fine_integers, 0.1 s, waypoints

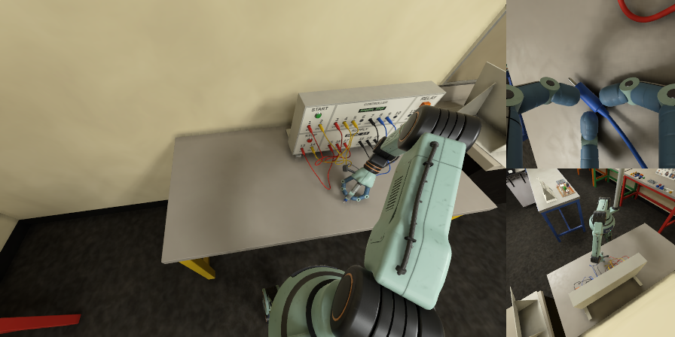R 357 -268 7, -35 45 -82, 50 -65 -57, 22, tips 0 -20 132, 17 8 132, -17 8 132. Base. Head -9 54. Camera 39 199 762, 58 -9 -81, -15 -99 0
35726,-26765,651,-24225,-8271,2551,2233,0,-2005,13235,1673,841,13170,-1685,817,13154,0,0,0,-1511,9486

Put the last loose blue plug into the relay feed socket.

35594,-26573,232,-24141,-8125,2556,2361,0,-1754,13234,1572,1003,13333,-1532,1021,13318,-21,40,0,-1482,9479
